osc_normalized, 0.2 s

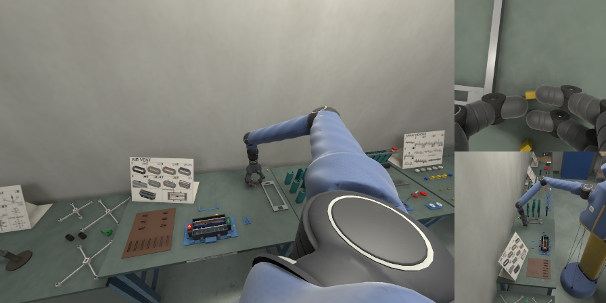R 561 -710 17, -28 7 -96, 46 88 -7, 2, tips 0 -14 158, 15 15 161, -15 7 158. Base. Camera 123 -69 877, 61 -52 -60, -65 -76 0

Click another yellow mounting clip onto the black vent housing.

[0.016, 0.253, 0.118, 0.011, -0.011, -0.046, 1.00, 0.000, 0.000, 0.000, 0.000, 0.000, 0.000, 0.000, 0.000, 0.000, 0.000, 0.000, 0.000]
